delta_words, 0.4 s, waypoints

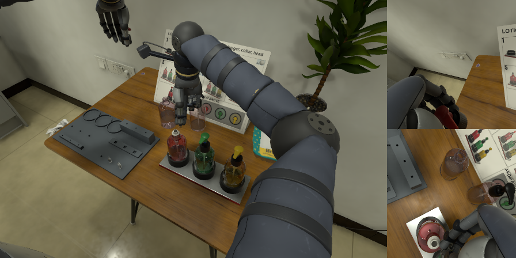R -42 420 437, -7 82 -57, 0 58 82, 0, tips 15 40 124, 24 53 126, 6 50 124, -10 43 56, -22 42 51. L -208 273 640, 0 100 0, 38 0 -92, 21, tips 15 -28 124, 21 -65 126, 4 -62 125, -13 -57 121, -28 -60 109. Base. Camera 604, -1 72 69, 100 1 0

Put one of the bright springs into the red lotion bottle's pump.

R left 2 down 2 tipaway 0t501507498i498495498m500498499r500500500l500500500 L right 0 close 15t503480494i500518494m500503499r500499500l500500500 B500500500
